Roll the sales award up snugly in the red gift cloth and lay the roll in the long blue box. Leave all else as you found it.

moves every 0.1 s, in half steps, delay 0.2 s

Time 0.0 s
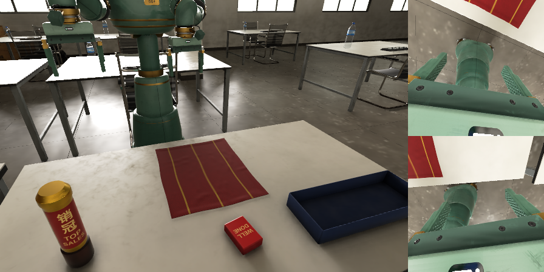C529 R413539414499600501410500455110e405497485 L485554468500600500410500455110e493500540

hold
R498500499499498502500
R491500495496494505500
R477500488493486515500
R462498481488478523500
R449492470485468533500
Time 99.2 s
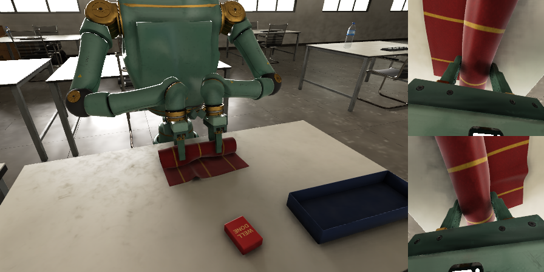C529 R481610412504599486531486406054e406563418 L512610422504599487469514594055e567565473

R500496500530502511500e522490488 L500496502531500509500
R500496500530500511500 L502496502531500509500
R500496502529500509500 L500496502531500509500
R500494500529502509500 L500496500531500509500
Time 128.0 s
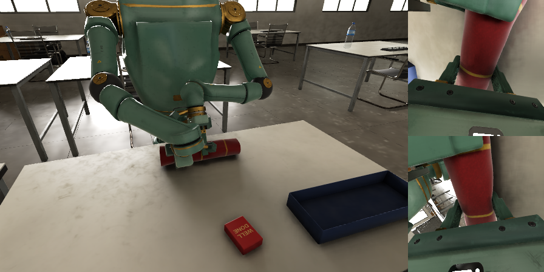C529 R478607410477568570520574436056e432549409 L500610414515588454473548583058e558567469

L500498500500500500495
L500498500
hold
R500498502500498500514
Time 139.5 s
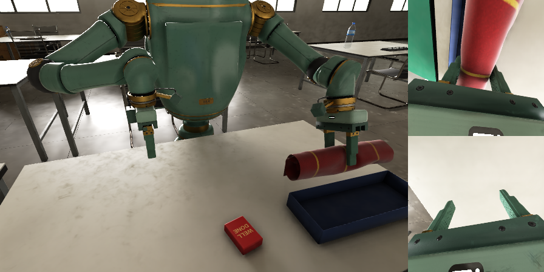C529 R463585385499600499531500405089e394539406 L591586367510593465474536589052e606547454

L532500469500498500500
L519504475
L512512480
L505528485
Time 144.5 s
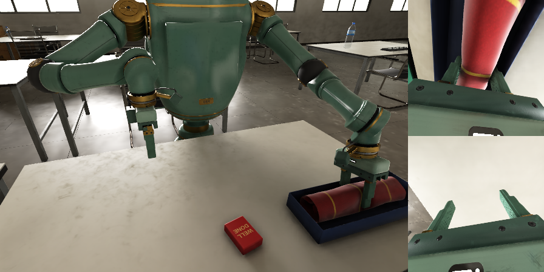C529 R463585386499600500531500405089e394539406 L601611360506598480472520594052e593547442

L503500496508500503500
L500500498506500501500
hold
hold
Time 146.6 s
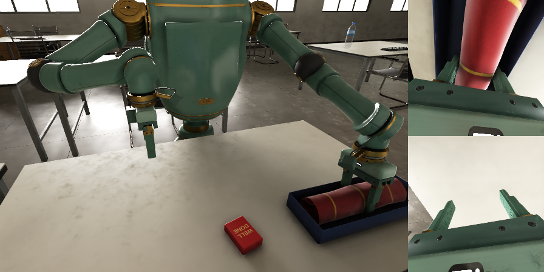C529 R463585386499600500531500405089e394539406 L602611359504599489471512595063e587541435

hold
hold
hold
L502496502
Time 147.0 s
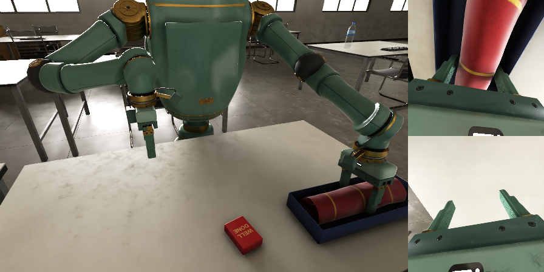C529 R463585385499600500531500405089e394539406 L602611359504599489472512595072e587541435

L502492502
L499486504
L497484504
L499480504
L499478504
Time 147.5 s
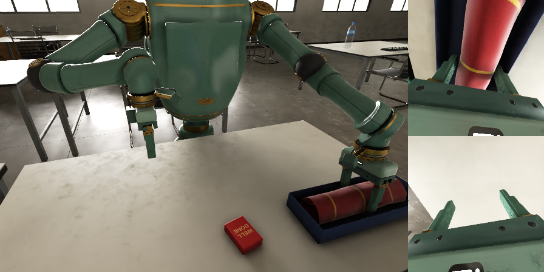C529 R463585385499600500531500405089e394539406 L602610359504599488471512595072e588541436

L499474504
L497472504
L499468504
L499466504500500500503
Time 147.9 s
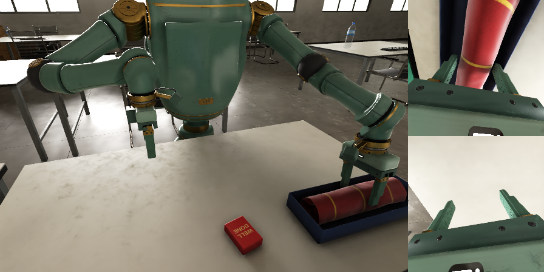C529 R463585386499600500531500405089e394539406 L601605359504599488471512595072e591542438

L499470506
L499474508500500500505
L500468510498500500500
L500456512496500499507
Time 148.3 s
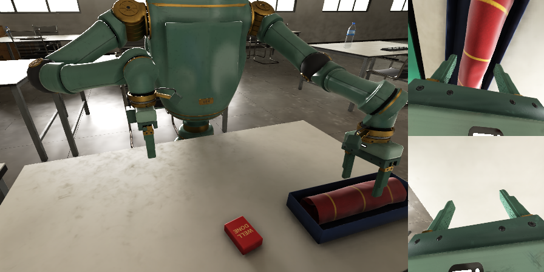C529 R463585386499600500531500405089e394539406 L601598360504599488472512595075e594541439

L501452518496500499500
L502454525496500499503
L503460529496500499500
L506464534496500499504
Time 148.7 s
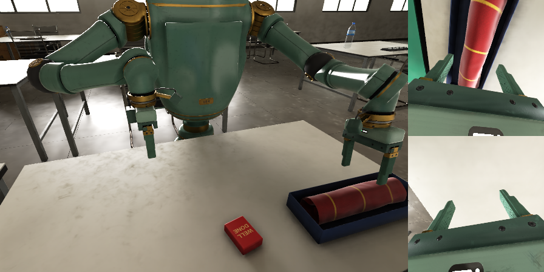C529 R463585386499600500531500405089e394539406 L601590363505599486472515595087e599542443

L511468539
L515470543498498500504
L518472546496498499500
L520476550496500499504
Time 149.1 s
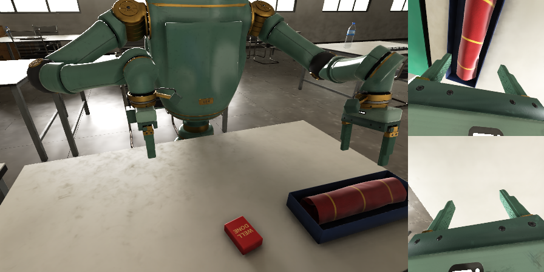C529 R463585386499600500531500405089e394539406 L603582370506598482472518594094e606542451

L523478555498500500500
L524478559498498500504
L528482562496498499500
L531486566496500499503
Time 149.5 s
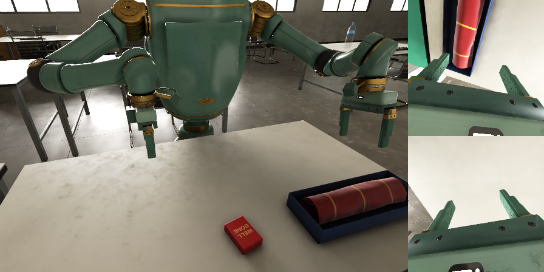C529 R463585386499600500531500405089e394539406 L607576381507598479471522593102e615542461

L532490562
L529496556500500500500
L521498542
L513500531500500502500
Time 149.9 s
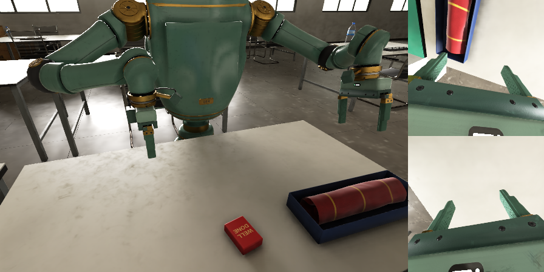C529 R463585386499600500531500405089e394539406 L613573394508597476471525592109e623540476

L507500516
L503500505500500500500
hold
hold
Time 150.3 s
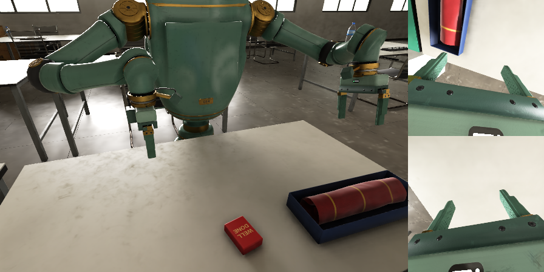C529 R463585386499600500531500405089e394539406 L617572401508597476471526592109e626538483

hold
L500498502
hold
hold
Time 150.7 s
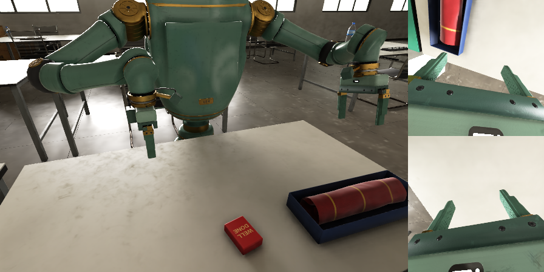C529 R463585386499600500531500405089e394539406 L617573401508597476471525592109e626538483

hold
hold
hold
hold
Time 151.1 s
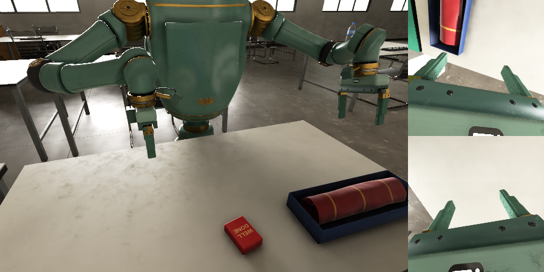C529 R463585386499600500531500405089e394539406 L617572401508597476471525592109e626538483

hold
hold
hold
hold
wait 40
done
